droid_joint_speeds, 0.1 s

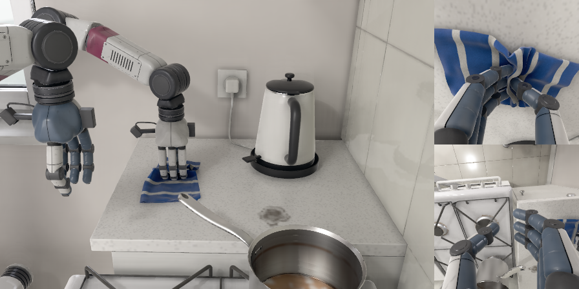R joints 155 34 57 95 127 85 138, 574 -189 1063, 1 0 -100, 0 100 0, 22, tips 0 -21 145, 23 19 146, 0 19 146, -23 19 147. L joints 139 -4 25 56 -20 -68 -63, 718 87 929, 0 -1 -100, -5 100 -1, 3, tips 0 15 145, 23 1 146, 0 -5 147, -23 1 146. Torso joints 119. Camera 843 -807 1416, -2 91 -41, 100 2 0

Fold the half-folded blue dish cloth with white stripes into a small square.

[0.02, 0.01, 0.00, 0.03, 0.00, 0.00, 0.02, 0.83, 0.000, 0.000, 0.000, 0.000, 0.000, 0.000, 0.000, 0.000, 0.000, 0.000, 0.000, 0.000, 0.11, 0.01, 0.02, 0.02, 0.00, -0.09, -0.03, 1.00, 0.000, 0.000, 0.000, 0.000, 0.000, 0.000, 0.000, 0.000, 0.000, 0.000, 0.000, 0.000, 0.001]
